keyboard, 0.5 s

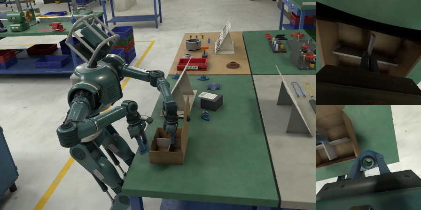R -135 834 1206, 23 97 -7, -23 -1 -97, 45. L 8 924 1351, 0 100 0, -20 0 -98, 5. Base. Camera 986, -4 46 89, 100 8 0

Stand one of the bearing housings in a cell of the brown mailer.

R> x10 L> f3 x5
